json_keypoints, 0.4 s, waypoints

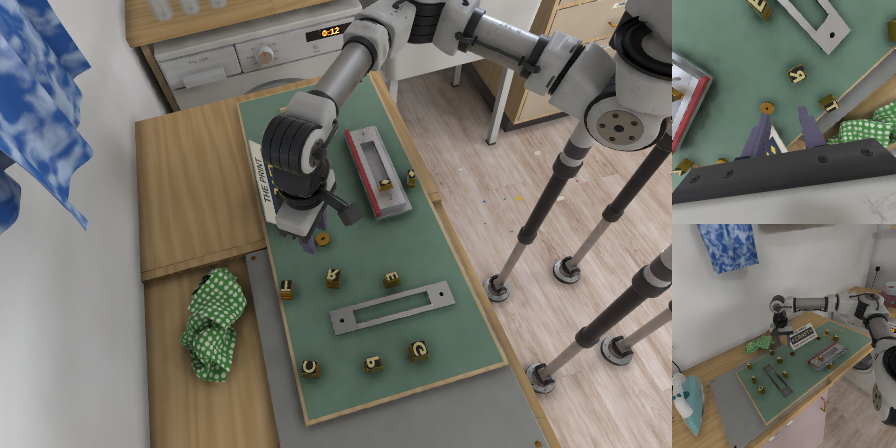R 742 -17 970, -1 0 -100, 62 78 0, 38. Base. Camera 760 387 1624, -7 -53 -84, -96 26 -8
{"arm": {"points": [742.6, -16.8, 1090.1, 723.6, -39.5, 970.2, 760.1, 6.2, 970.0]}, "base": [0.0, 0.0, 0.000]}

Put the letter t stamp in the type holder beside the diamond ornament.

{"arm": {"points": [797.2, 18.4, 1086.4, 787.1, -8.6, 966.3, 807.6, 46.2, 966.5]}}
